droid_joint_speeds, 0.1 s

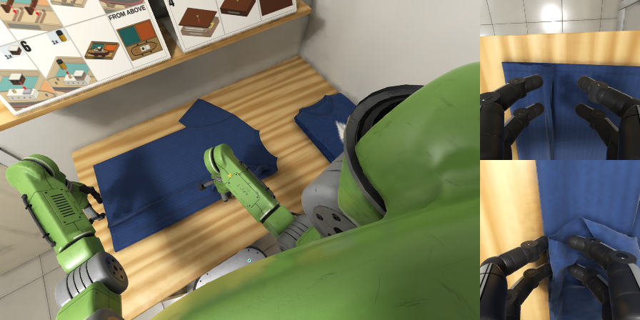R joints -11 -20 27 86 143 114 157, 379 -140 827, 0 0 -100, 100 -6 0, 18, tips 18 -18 147, 18 16 147, -18 17 146, -18 -16 147. L joints 10 8 27 66 129 135 -64, 509 276 910, -9 0 -100, 99 -6 -9, 38, tips 19 27 146, 18 -27 147, -18 -27 146, -18 27 146. Torso joints 835. Base. Camera 88 -32 1662, 40 -24 -89, -51 -86 0

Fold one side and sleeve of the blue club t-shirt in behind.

[0.00, 0.00, 0.00, 0.00, 0.00, 0.00, 0.00, 1.00, 0.000, 0.109, -0.055, 0.000, -0.146, -0.091, 0.000, -0.145, -0.086, 0.000, 0.145, -0.091, 0.00, 0.00, 0.00, 0.00, 0.00, 0.00, 0.00, 0.70, 0.000, 0.000, 0.000, 0.000, 0.000, 0.000, 0.000, 0.000, 0.000, 0.000, 0.000, 0.000, 0.000, 0.000, 0.000, 0.00]
